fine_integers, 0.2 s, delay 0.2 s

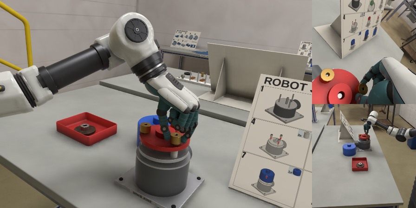R 499 -666 151, 1 1 -100, 38 -92 0, 9, tips 15 30 124, 16 63 125, 7 45 63, -10 42 56, -22 42 51. Base. Camera 80 -902 387, 77 54 -33, 60 -80 8
49908,-66574,15088,-30778,-6079,-101,874,1496,3043,12391,1605,6338,12496,688,4495,6267,-963,4211,5610,-2182,4158,5105,0,0,0

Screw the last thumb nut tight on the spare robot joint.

49952,-66430,15161,-31167,-3784,45,0,1609,4352,12025,1768,5042,12093,690,4518,6253,-971,4268,5592,-2150,4159,5098,-4,1,1
